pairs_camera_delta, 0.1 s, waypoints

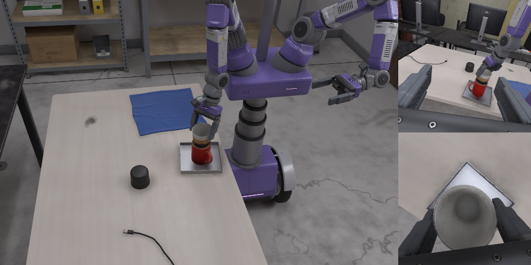R 12 -3 1415, -24 89 39, -82 -40 41, 80. L 444 -143 1283, -94 26 -21, -33 -64 70, 94. Camera 1084, 5 -75 -66

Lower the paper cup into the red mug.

R: position x=+0 y=+1 z=+1 rotation rx=+0.5 ry=+0.1 rz=-0.2 grip=+14 | L: position x=+0 y=+0 z=+0
